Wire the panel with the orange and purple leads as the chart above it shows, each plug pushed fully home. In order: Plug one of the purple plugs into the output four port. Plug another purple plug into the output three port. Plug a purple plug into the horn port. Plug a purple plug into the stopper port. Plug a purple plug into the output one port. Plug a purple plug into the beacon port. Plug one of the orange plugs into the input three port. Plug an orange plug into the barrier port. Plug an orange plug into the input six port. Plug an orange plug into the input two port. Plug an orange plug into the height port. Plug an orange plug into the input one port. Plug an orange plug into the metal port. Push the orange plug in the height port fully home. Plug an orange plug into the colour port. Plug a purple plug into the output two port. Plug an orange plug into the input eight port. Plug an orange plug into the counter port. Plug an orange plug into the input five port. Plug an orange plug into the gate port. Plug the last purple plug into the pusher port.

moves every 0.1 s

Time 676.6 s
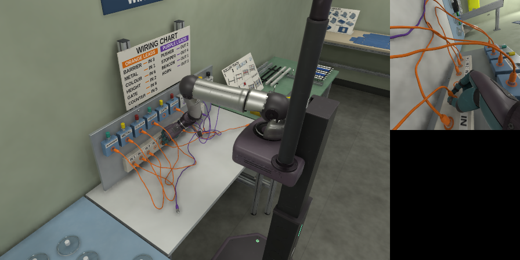C535 R460743564446580527442488420001t519536625i516559627m506545562r490543556l478542551e498635519

R493499509
R492500508
R490500508
R490499508
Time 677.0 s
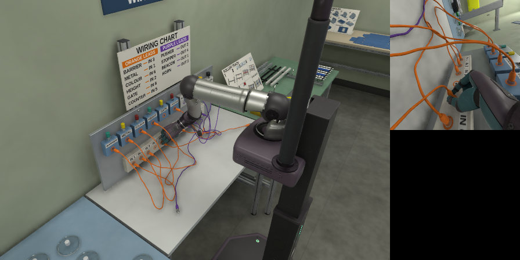C535 R460742565446580527442488419001t521536624i516558627m506545562r490543556l478542551e498636520

R490499509
R491500509
R492501509
R492502508
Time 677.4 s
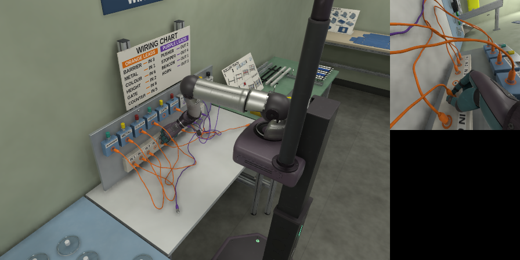C535 R459742565446580526442488419000t523537624i516558626m506545562r490543556l478542551e498636520

R492502506
R494502504
R496502503e498504496
R496502503e498505496
Re499504498
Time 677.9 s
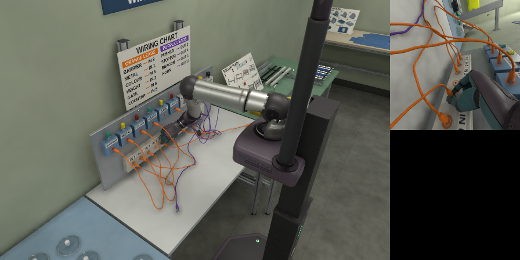C535 R459742565446580527442488419000t522537624i516558626m506545562r490543556l478542551e498636519

hold
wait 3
R495501504
R494501505
R493501507
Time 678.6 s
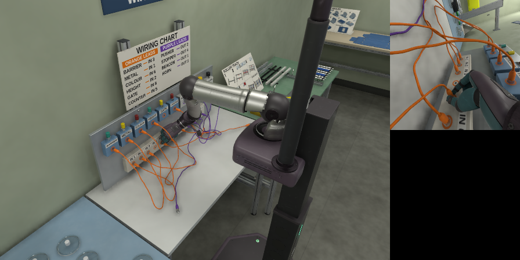C535 R459742565446580527442488419000t522537624i516558626m506545562r490543556l478542551e498636519

R493502508
R491502507
R489502507
R489501508
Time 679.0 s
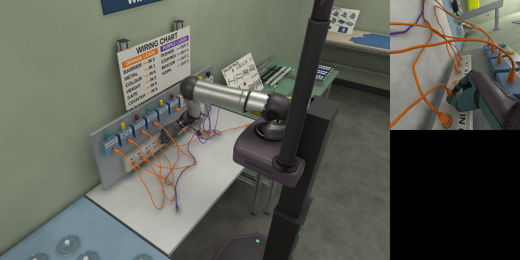C535 R459742565446580527442488419000t523537624i516558626m506545562r490543556l478542551e498637519

R489501509501500501500
hold
R490503508
hold
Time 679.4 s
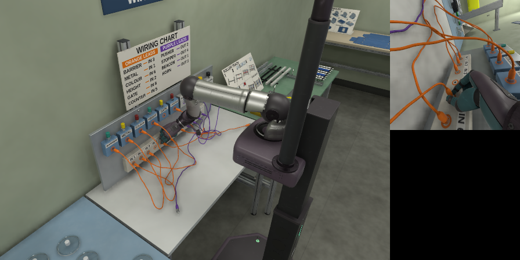C535 R458742566446580526443488419000t523537624i516558626m506545562r490543556l478542551e498637520

R491503506
R493503504
R495503502
hold
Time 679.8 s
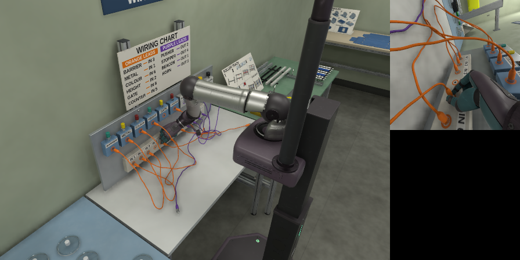C535 R458742566446580526442488419000t523537624i516558626m506545562r490543556l478542551e498637520

R495503503
R495503503
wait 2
Rt498514496i503485495
Rt501500500i500499500
Rt500498500i500502500
